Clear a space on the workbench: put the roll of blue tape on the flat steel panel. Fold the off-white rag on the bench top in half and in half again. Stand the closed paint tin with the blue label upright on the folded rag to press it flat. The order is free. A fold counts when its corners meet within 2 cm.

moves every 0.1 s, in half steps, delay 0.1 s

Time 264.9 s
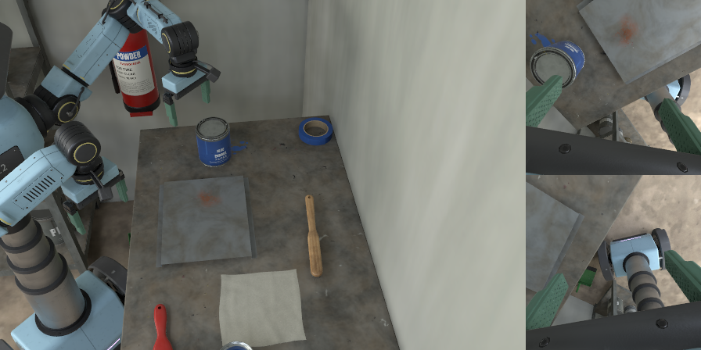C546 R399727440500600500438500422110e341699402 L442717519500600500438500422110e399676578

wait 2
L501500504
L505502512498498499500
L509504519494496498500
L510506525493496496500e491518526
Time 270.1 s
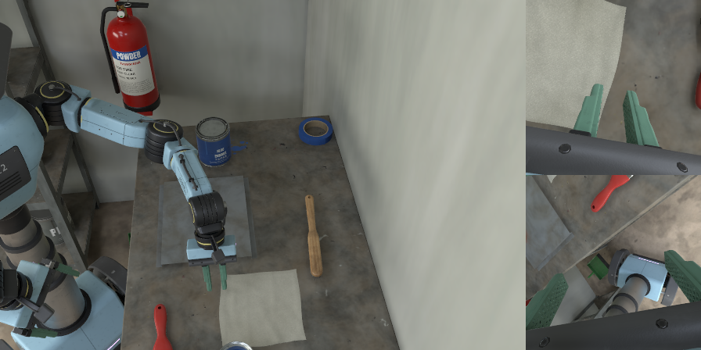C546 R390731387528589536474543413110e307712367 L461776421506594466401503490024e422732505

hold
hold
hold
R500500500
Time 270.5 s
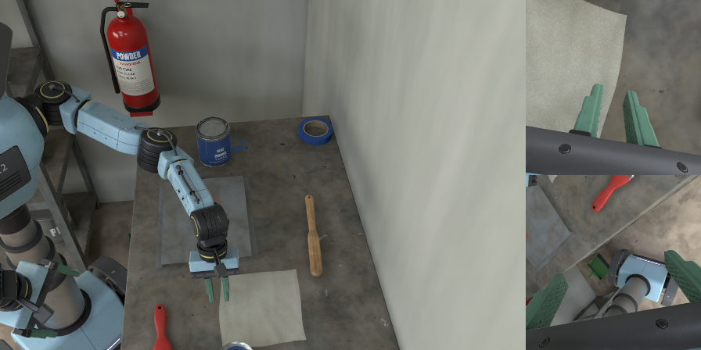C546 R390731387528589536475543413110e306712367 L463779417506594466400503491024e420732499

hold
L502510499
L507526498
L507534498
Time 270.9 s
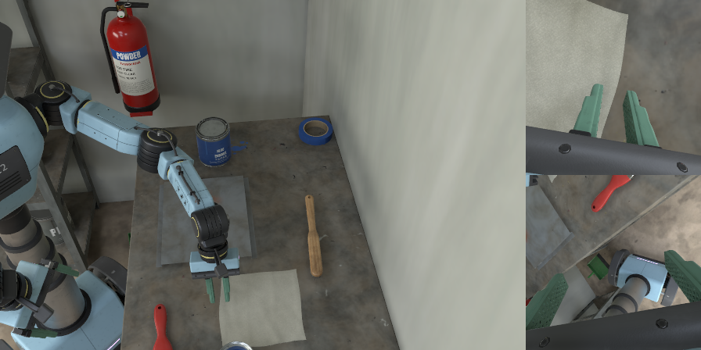C546 R390731387528589536475543413110e307712367 L463781417506594466400503491024e420732499

L508532502
L506526502
L502522501
L501516498500500500493
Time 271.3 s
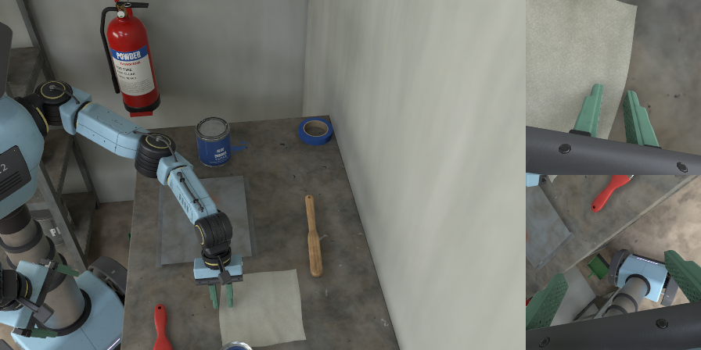C546 R390731387528589536475543413110e307712367 L464787417506594466400503491024e418735498

hold
L501504498500500500491
L502504499
L502504499500500500497
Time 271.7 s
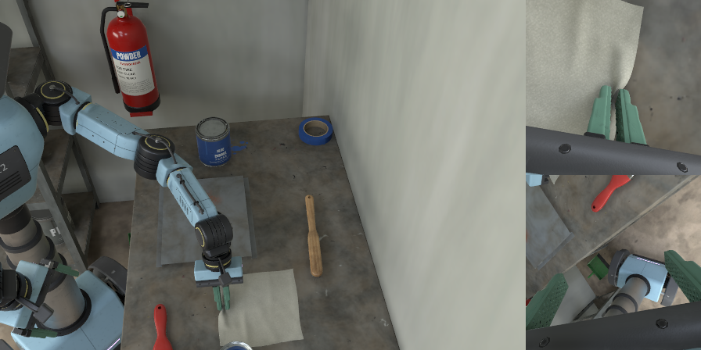C546 R390731387528589536475543413110e307712367 L465788417506594466400503491008e418736497

L504504499
hold
L504502501
hold
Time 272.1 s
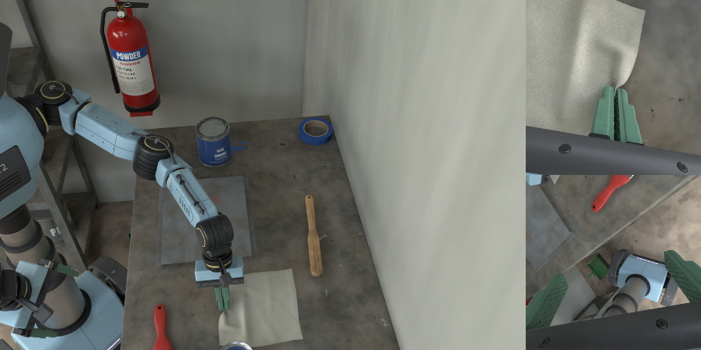C546 R390731387528589536475543413110e306712367 L465788417506594466400503491002e418735496

hold
L486500498
L462500496501500502500e512504526
L439498494
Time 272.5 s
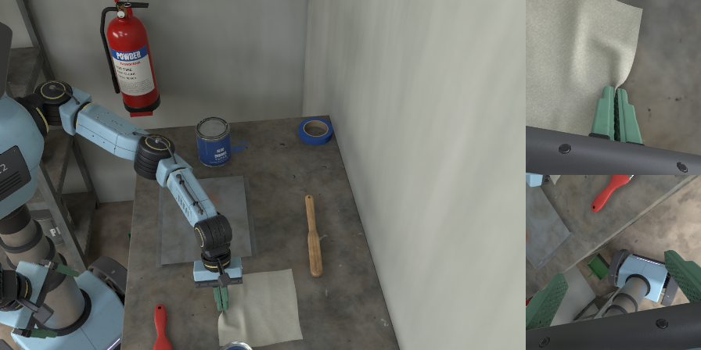C546 R390731387528589536475543413110e306712367 L463788417506594466400503491002e418736497

L427496494499500504500
L426496496499500504500
L432494498501500504500
L449494496
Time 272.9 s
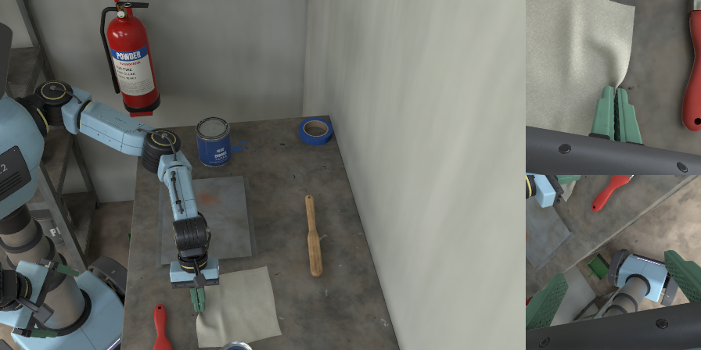C546 R390731387528589536475543413110e307712367 L448788416504594466400501491002e421738504

L474498497
hold
hold
hold
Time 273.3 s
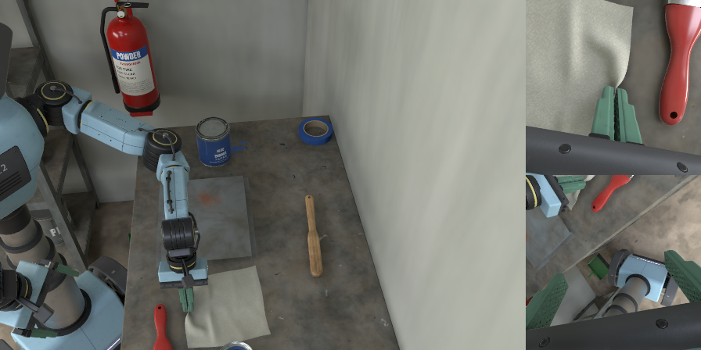C546 R390731387528589536475543413110e307712367 L443787415504594466400500491002e421739506

hold
L502496501507496512500
L504494501516492523500
L504490499520490526500
L502490501519490528500
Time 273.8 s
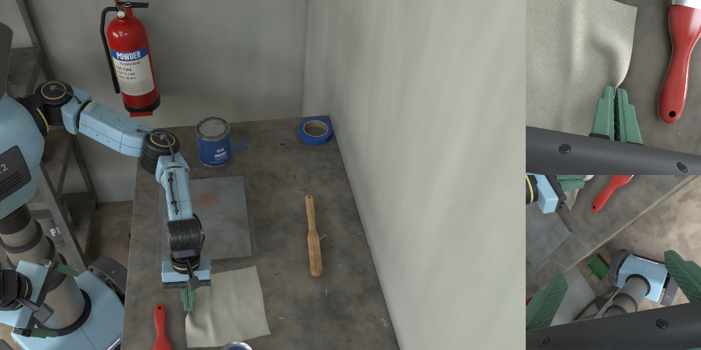C546 R390731387528589536475543413110e307712367 L444787416496596472401492488002e420737501

L504492501507490527500
L504494499493492525500
L508496500481492524500
L509496498473490522500
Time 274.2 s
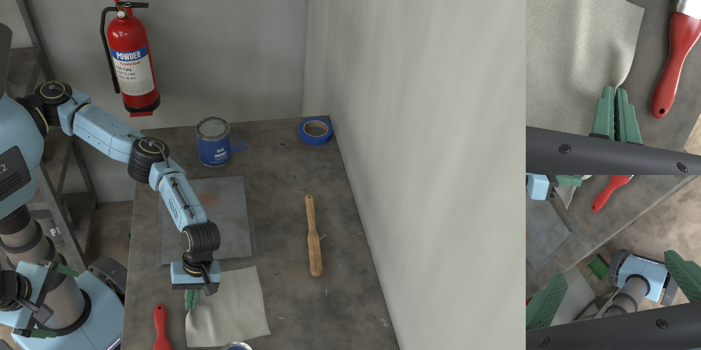C546 R390731387528589536475543413110e307712367 L445785415479595476405474481002e415733491

L510498501471490521500
L514496504471492521500
L529498508477492508500
L546502513486492490500
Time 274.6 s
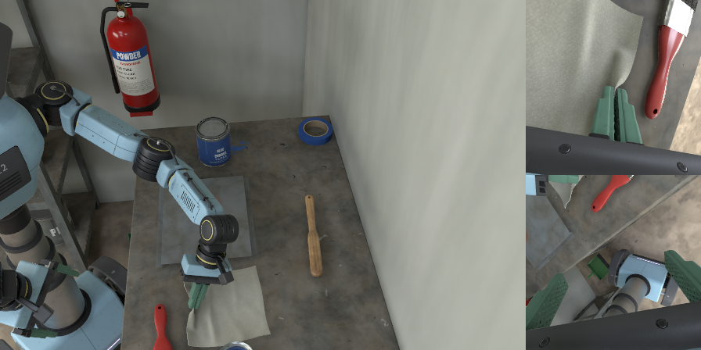C546 R390731387528589536475543413110e307712367 L447784416466582454413454482002e418739499

L554502515496496476500
L558502516503500468500
L563502513506500462500
L567502512508500463500
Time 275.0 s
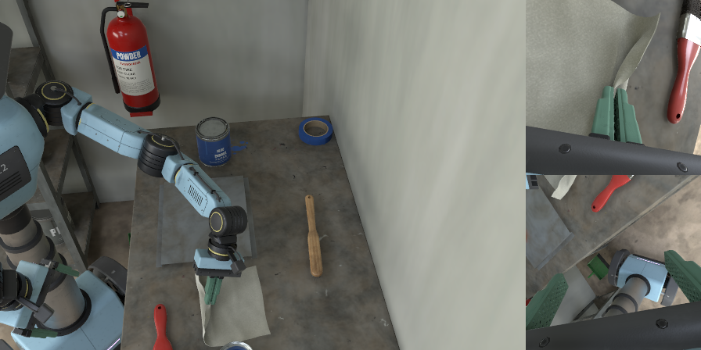C546 R390731387528589536475543413110e307712367 L457784419479585451407467482002e420738502

L569502515508500463500
L566502516508500463500
L567504514508500463500e503486505
L563504511506500462500e506488502
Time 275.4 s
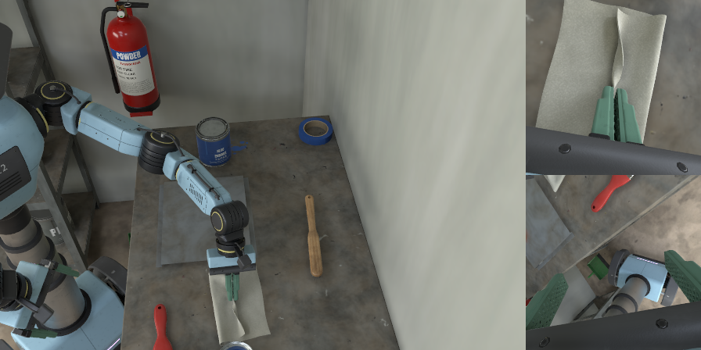C546 R390731387528589536475543413110e307712367 L472785422504590456402494481002e420736502

L556504509505498466500
L545506508506500471500
L540510505505500472500
L533510501504500476500
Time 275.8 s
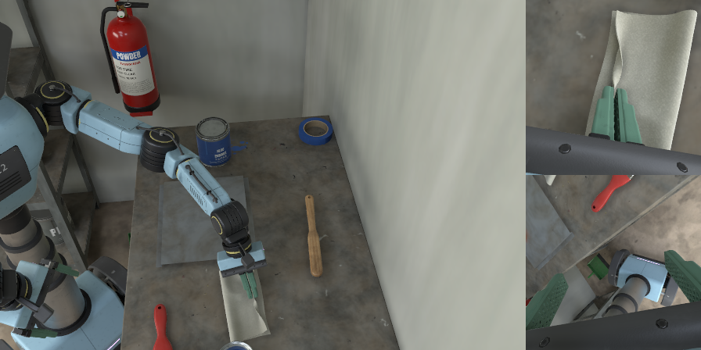C546 R390731387528589536475543413110e307712367 L484786424526588460404520481002e421734502

L518508501504500486500
hold
hold
L500500500
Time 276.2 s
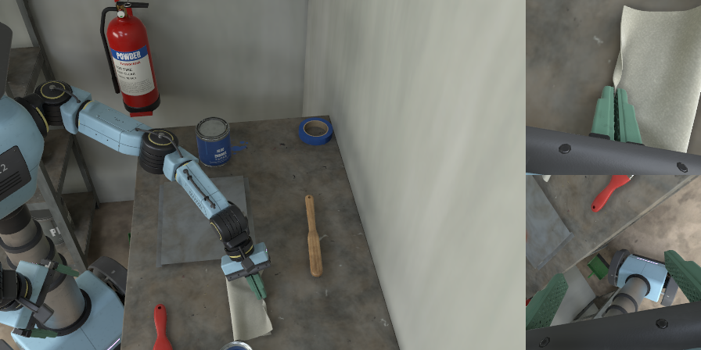C546 R390731387528589536475543413110e307712367 L488787424535586462407531482002e420735501

hold
L495502503
L489504503500500500512
L491502504
L495500503500500500510
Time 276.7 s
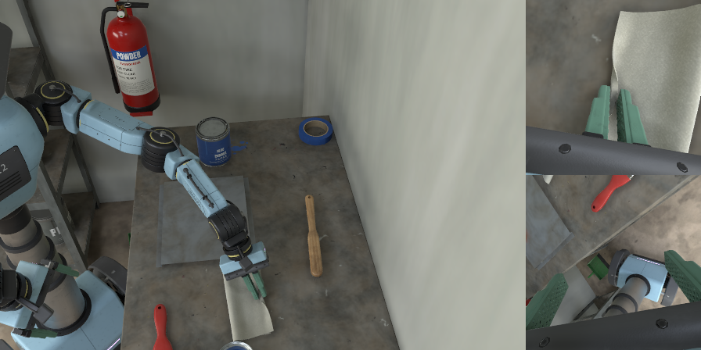C546 R390731387528589536475543413110e307712367 L487787424536585462407531482014e421735503

L500498500
L500492500
L497476503
L496460507
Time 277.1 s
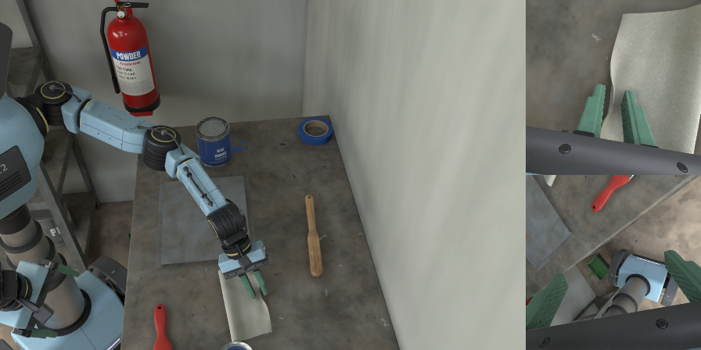C546 R390731387528589536475543413110e307712367 L487785425536586462407531482020e422735505

L493454509
L492456506
L495474503
hold
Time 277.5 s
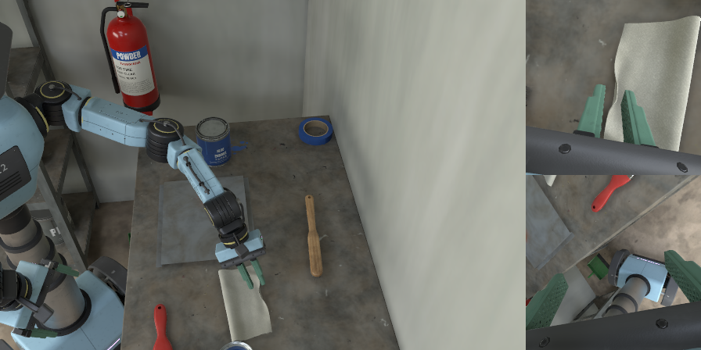C546 R390731387528589536475543413110e307712367 L485776426536585462407531481020e424732509

L500500500
hold
L500500500500498500505
L496500505499486504500
L493500511499474510500
